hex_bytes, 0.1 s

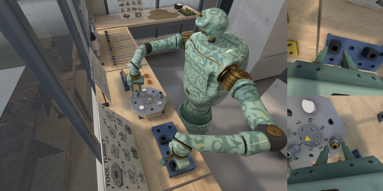R -70 693 709, -1 100 0, -100 -1 6, 42. L 135 719 230, 0 100 0, -28 0 96, 48. Base. Camera 1621, -2 73 69, 100 3 0

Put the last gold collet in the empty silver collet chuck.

75481C7CD8008008009EF80080080080080080090F800800800
